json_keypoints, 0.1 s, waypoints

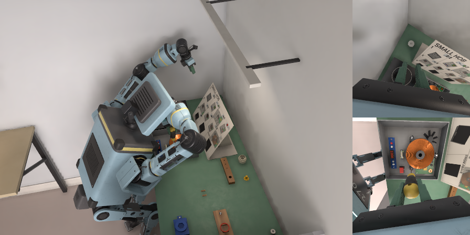R 357 -34 217, 1 0 -100, 100 -5 1, 31. L 662 270 352, 29 -1 -96, 0 -100 1, 22. Base. Camera -68 -1159 1454, 28 67 -68, 89 -44 -8
{"right": {"points": [355.3, -34.4, 337.3, 331.2, -32.5, 217.0, 382.2, -35.1, 217.6]}, "left": {"points": [626.9, 271.7, 467.2, 662.2, 249.1, 352.8, 662.2, 291.2, 352.2]}, "base": [0.0, 0.0, 0.000]}

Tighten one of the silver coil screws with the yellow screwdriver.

{"right": {"points": [358.1, -37.1, 330.2, 346.1, -21.0, 210.1, 370.6, -54.6, 210.4]}, "left": {"points": [627.4, 271.5, 467.2, 662.7, 249.0, 352.8, 662.7, 291.1, 352.3]}, "base": [-0.3, 0.6, 0.001]}
